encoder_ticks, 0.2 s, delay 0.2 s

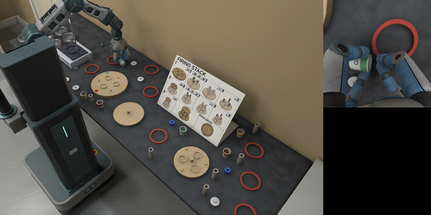R joints 62 41 51 89 0 41 -39, 43 -576 790, 1 0 -100, 45 -89 0, 25, tips 0 -34 157, 11 0 158, 0 10 158, -35 0 158. Torso joints 593. Base. Camera -1166 253 1907, 47 -48 -74, -71 -71 0
2750,2516,2623,3055,2043,2514,1604,25,0,-34,157,11,0,158,0,10,158,-35,0,158,593,0,0,2048

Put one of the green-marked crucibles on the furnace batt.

2756,2528,2595,3070,2043,2527,1585,10,0,-32,157,5,0,155,0,7,156,-32,0,157,593,0,0,2048
